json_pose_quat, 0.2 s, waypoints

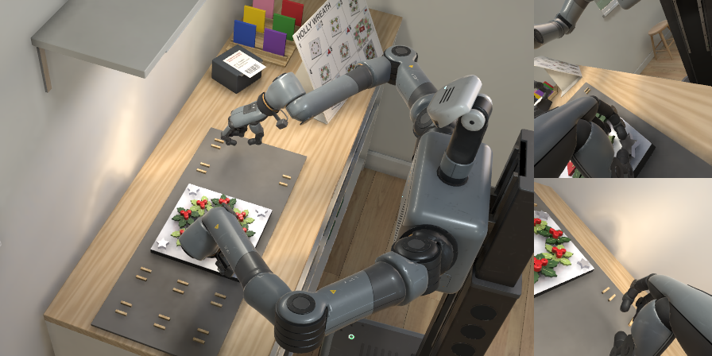R 574 -213 99, 0 0 -100, 98 20 0, 16, tips 17 24 108, 26 68 109, 6 44 74, -13 40 66. L 490 135 32, 0 -3 -100, 42 91 -3, 5, tips 16 -30 107, 25 -58 109, 6 -45 63, -14 -43 56. Base. Camera 241 1154 1486, 12 -67 -73, -96 -26 7
{"right": {"position": [0.574, -0.213, 0.099], "rotation": [0.001, 0.634, 0.773, -0.001], "gripper": 0.016, "thumb": [0.017, 0.024, 0.108], "index": [0.026, 0.068, 0.109], "middle": [0.006, 0.044, 0.074], "ring": [-0.013, 0.040, 0.066]}, "left": {"position": [0.490, 0.135, 0.032], "rotation": [0.004, 0.212, 0.977, -0.015], "gripper": 0.005, "thumb": [0.016, -0.030, 0.107], "index": [0.025, -0.058, 0.109], "middle": [0.006, -0.045, 0.063], "ring": [-0.014, -0.043, 0.056]}, "base": [0.000, 0.000, 0.000]}

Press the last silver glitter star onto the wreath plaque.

{"right": {"position": [0.574, -0.212, 0.099], "rotation": [0.001, 0.632, 0.775, 0.000], "gripper": 0.017, "thumb": [0.017, 0.023, 0.107]}, "left": {"position": [0.490, 0.136, 0.030], "gripper": 0.000, "thumb": [0.018, -0.035, 0.105], "index": [0.025, -0.052, 0.106], "middle": [0.006, -0.044, 0.065], "ring": [-0.013, -0.043, 0.056]}}
